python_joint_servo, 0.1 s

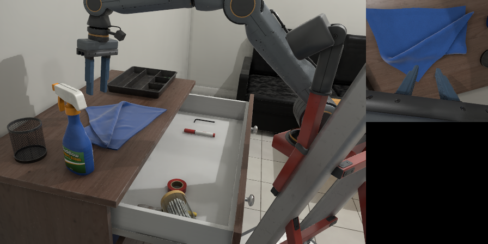R joints -51 36 63 5 76 27, 539 577 257, -1 12 -99, -39 91 11, 47. Torso joints 430. Camera -404 830 628, 75 -48 -45, -52 -85 5
arm.servo_j([-0.889, 0.632, 1.102, 0.084, 1.325, 0.467])
arm.gripper.move(0.047)
torso.move(0.430)

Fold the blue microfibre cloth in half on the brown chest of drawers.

arm.servo_j([-0.861, 0.752, 0.882, 0.026, 1.474, 0.332])
arm.gripper.move(0.049)
